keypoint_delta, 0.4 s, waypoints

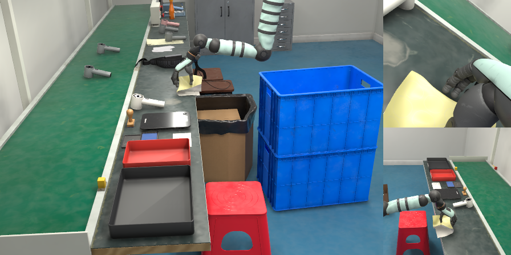R -68 750 2187, 9 99 -4, -100 10 2, 58, tips 15 11 124, 24 83 125, 5 85 125, -14 82 122, -35 81 110. Base. Camera 792, -2 42 91, 100 4 0

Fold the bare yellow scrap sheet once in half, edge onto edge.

R584485501458512511466488505t500499500i500500501m500499500r500502500l500502500 B500500500
